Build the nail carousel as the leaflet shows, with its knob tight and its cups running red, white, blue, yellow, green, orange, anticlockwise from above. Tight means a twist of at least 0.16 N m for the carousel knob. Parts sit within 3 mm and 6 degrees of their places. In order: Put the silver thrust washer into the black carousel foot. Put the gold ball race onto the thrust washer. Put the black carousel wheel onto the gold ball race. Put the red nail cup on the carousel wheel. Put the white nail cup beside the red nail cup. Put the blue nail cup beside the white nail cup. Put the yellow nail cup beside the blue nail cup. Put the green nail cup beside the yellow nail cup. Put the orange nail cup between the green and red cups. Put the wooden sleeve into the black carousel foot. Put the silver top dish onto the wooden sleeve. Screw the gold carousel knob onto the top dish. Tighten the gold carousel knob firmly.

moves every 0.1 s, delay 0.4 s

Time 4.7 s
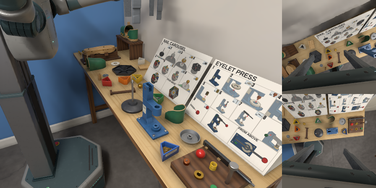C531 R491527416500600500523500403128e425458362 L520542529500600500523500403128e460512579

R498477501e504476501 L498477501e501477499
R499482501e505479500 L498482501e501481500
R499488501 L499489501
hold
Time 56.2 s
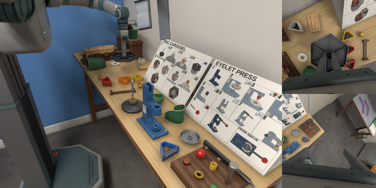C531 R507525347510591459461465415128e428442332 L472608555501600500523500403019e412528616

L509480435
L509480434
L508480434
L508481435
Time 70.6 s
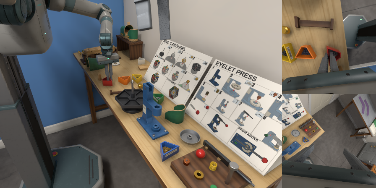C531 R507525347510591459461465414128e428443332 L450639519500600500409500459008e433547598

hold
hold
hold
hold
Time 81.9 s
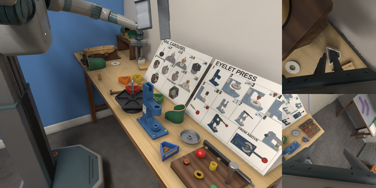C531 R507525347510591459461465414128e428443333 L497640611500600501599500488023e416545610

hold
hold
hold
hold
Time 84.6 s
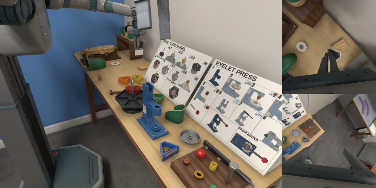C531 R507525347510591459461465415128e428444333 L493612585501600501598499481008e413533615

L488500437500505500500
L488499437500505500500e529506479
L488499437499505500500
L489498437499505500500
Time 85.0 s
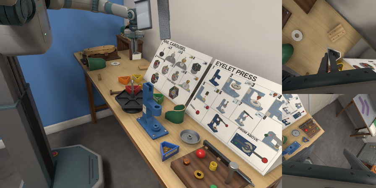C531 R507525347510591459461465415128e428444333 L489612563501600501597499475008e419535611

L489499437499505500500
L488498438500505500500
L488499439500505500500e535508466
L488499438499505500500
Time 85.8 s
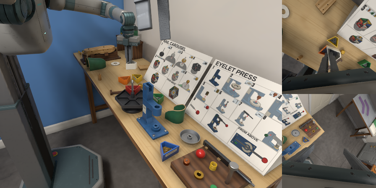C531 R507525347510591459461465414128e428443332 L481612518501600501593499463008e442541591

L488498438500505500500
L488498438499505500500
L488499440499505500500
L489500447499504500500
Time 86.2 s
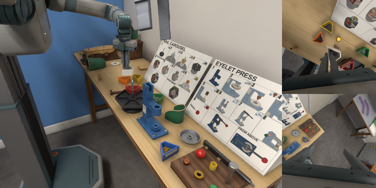C531 R507525347510591459461465414128e428443333 L477613499501600501591499459008e451544579

L491501455499503500500e515504457
L494504467499502499500
L498507478499502499500
L501511488
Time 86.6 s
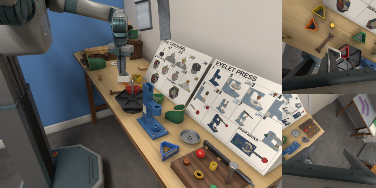C531 R507525347510591459461465414128e428443333 L473612478501600501588500453008e460547561

L502513494
L502515496500500500500
L503515498
L503513498
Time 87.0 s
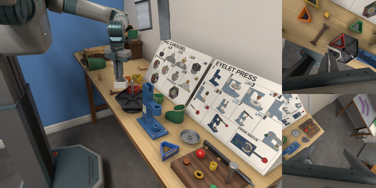C531 R507525347510591459461465414128e428443333 L471614464501600500587499451008e464548549

L502510499
L501506500
L500503501
hold
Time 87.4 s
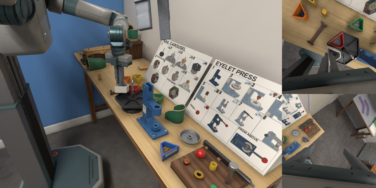C531 R507525347510591459461465414128e428443333 L472619463501600500587500450008e464551547

hold
hold
hold
hold
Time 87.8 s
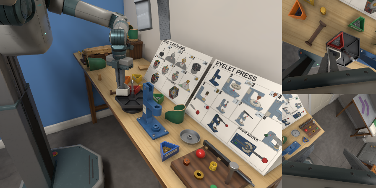C531 R507525347510591459461466414128e428443333 L473622462501600500587499450008e463553546

hold
L499498501
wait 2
L499500501
L499502502
L499504502
L499505502
L499506501
L499506501
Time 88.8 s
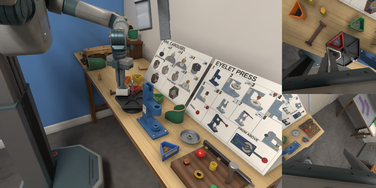C531 R507525347510591459461466414128e428443333 L474623462501600500587499450008e463553547

L499506501
L499505501
L499503501
hold
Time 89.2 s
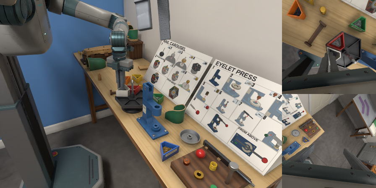C531 R507525347510591459461465414128e428443333 L474624462501600500587499450008e463554547

hold
L499500500500500500515
L499500500500500500513
L499499501
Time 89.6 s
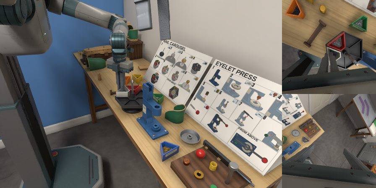C531 R507525347510591459461466414128e428443333 L474626463501600500587499450008e462555547

hold
hold
hold
hold
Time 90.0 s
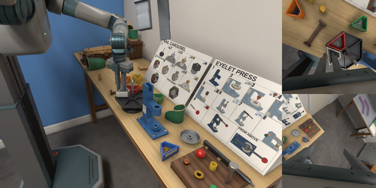C531 R507525347510591459461465414128e428443333 L474626463501600500587499450021e462556547

L499499500
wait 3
R499502502500499500500 L499494501
R501507504501497501490 L499488501
R504516507502494502500 L499476501e506484499
R507526509504490503487 L499466501
R510537512505486504500 L501456505500502500500
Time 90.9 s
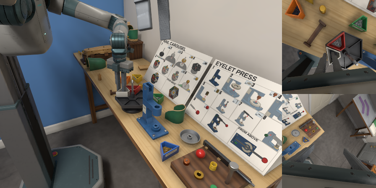C531 R507525347510591459461466414128e428443333 L474626462501600500587499450021e462556547

R512547515506483505486 L501454510500505500500
R512552517507481506500 L502464515500511500500
R513554518507480506487 L502478518501517500500
R513555519508480506500 L503491521501521501500
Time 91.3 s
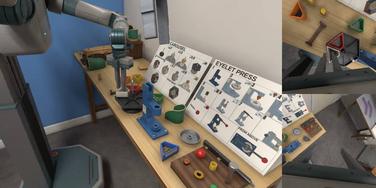C531 R508530348510592461467466412105e430445332 L474620463501600500587499450021e464551547

R514555519508480505485 L504497523500523500500
R513556519508480506500 L504500524500523500500
R513556519508480506487 L505501525500523500500
R513556518508480506500 L505502526500523500500
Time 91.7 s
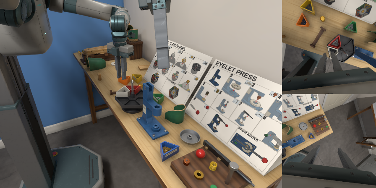C531 R513547353511595471489472405078e438454328 L475607467501600500581499441021e465543551

R514556518508479505486 L505502526500523500500
R514556518508479505500 L505502525500523500500e493491520
R513556519508479505487 L505502525500524500500
R511555517508480505500 L504502525500524500500
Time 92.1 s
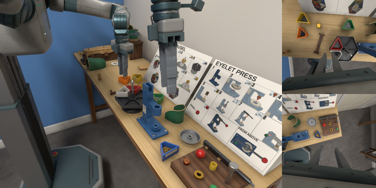C531 R518566360509598482514481403050e448465326 L477607474501600500562499421021e463541558

R510556515507481505500 L504501526500523500500
R508558511505486503500 L504501527501523500500
R505562509 L505501526501523500500
R502564506502497500500e530529522 L505501526500523500500
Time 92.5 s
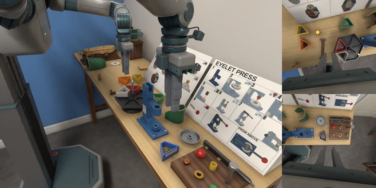C531 R523586366505600493538491408023e459476328 L479608483501600500538499407021e461538566

R500563504e531525526 L505501526500523500500
R499555502e531517533 L505502526500523500500
R497546503501500500500e536502550 L505502526500523500500
R494533505501500501500e538490565 L504502525500522500500
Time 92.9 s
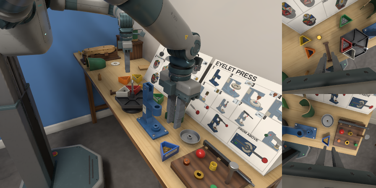C531 R527609370500600500554500416023e471490334 L482609492501600500507500400021e456536574

R498519502500500500500e536483574 L504501524500521500500
R503508498499501498500e526487560 L504501524500521500500
R505501495498501497500 L504501524500522500500
L505501524500523500500
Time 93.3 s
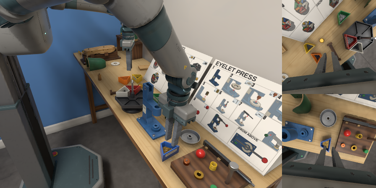C531 R526627371499600501555501416023e479494343 L483610500500600500483500401021e454534579

L504501524501523500500
L505501524500523499500
L505501525500523499500
L505502525500523500500
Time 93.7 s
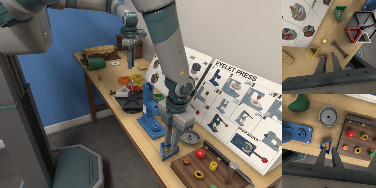C531 R527632371500600501555501416023e489488363 L486610508500600499459499409021e450532584

L505503525500523500500
L504505522500523500500
L503507520500523500500
L503516518500520500500
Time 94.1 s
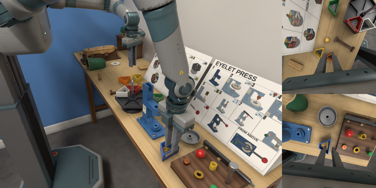C531 R527632370500600500554500416023e489488364 L488611516500600499436500424021e446531590

L503529517500515500500e495511503
L502540514
L501544509
L500538504501501499500
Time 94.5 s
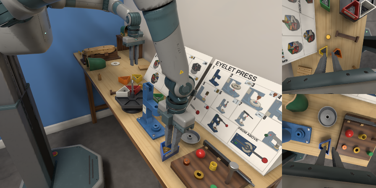C531 R527632370500600500554500416023e489488364 L490613525500600499415499447021e442531594

L499528501
L499516500
hold
hold
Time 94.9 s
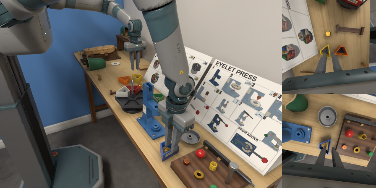C531 R527632370500600500554500416023e489488364 L491626529499600499411499455021e441537594

hold
hold
hold
hold
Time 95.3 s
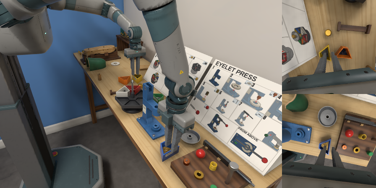C531 R527632370500600500554500416023e489488364 L491632529500600500410500456021e441540593

R499499500
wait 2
R499495500
R499490500
R499481500e493491491
R499472500
R497461499e482479476
R495452498e475475467
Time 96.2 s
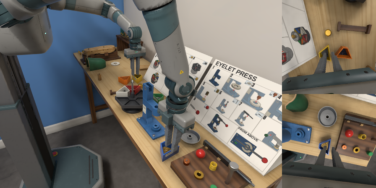C531 R527632370500600500554500416023e489488364 L491632529500600500410500456021e441540593

R490446495e467475458
R486443493e461478454
R484443491e460479456
R484446491
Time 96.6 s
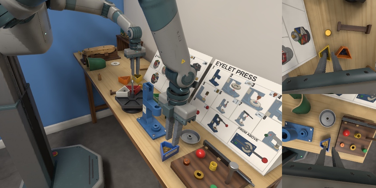C531 R527622370500600500554500416023e486482360 L491632529500600500410500456021e441540593

R485453492
R487462494
R490472496
R492481497
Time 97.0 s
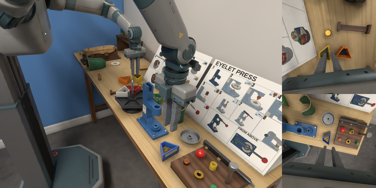C531 R523603367501600500554500416023e472472345 L491632529500600500410500456021e441540593

R495489499
hold
hold
hold
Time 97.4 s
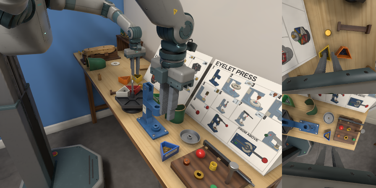C531 R519591365501600500554500416023e462465338 L491632529500600500410500456021e441540593

hold
R498498500
R498498498
R498496495
R498495492500501499500
R498493489499502499500
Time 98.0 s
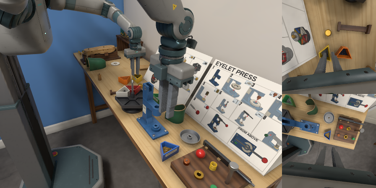C531 R518589365500600500554500416023e461464337 L491632529500600500410500456021e441540593

R497492486499503499500
R496491483499504499500
R496490480499504498500
R495489477499505498500
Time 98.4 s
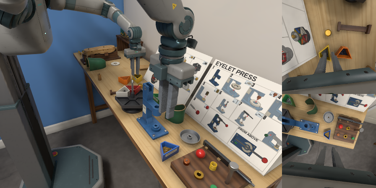C531 R518589363500600500554500416023e459464336 L491632529500600500410500456021e441540593

R494488475499505498500
R492489473499506499500
R491489472500506499500
R489490471500506499500e479506481
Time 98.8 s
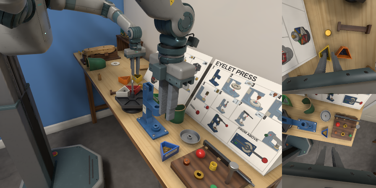C531 R518586358502600499551498414023e455463333 L491632529500600500410500456021e441540593

R488490470500506499500
R486492470500507499500e476509479
R485493471500507499500e476510479
R484496472500507499500e476513479
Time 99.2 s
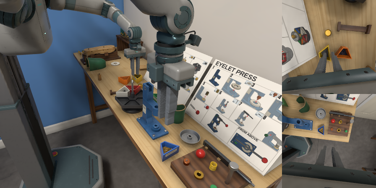C531 R516583349504600499545497411023e448463328 L491632529500600500410500456021e441540593

R483498474501507500500e476515479
R482501476502507500500e476518479
R481503478502506500500e477521479
R481506481502506501500e478523480
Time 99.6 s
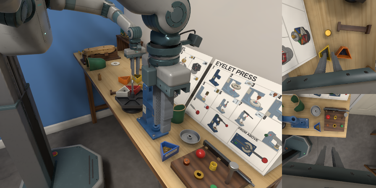C531 R511580338505600499538497407023e439465320 L491632529500600500410500456021e441540593

R482509484503506501500e480526481
R483512488503505501500e482530481
R484514491504504501500e483532482
R485515496504503502500e486535483
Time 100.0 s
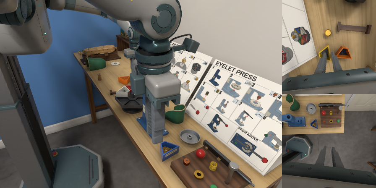C531 R505581329506600501530500404023e427473311 L491632529500600500410500456021e441540593

R486517500504503502500e489537485
R489518504504502502500e492539487
R491519508504501502500e495540489
R494519512504500502500e498541490
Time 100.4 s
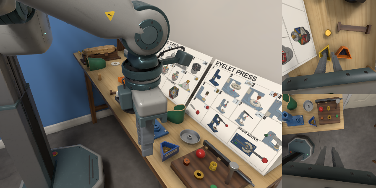C531 R500585324505600506524504403023e420483305 L491632529500600500410500456021e441540593

R497519515504499502500e502541492
R499518518504498502500e507541495
R502517521503498502500
R504515524503497502500e513539499
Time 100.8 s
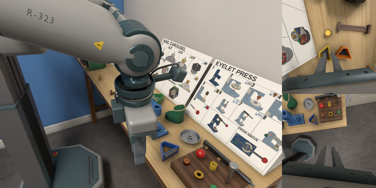C531 R497591325503599510521509403023e417491301 L491632529500600500410500456021e441540593

R506513526502496502500
R509511527502495501500
R511509528501494501500
R512506528501494501500
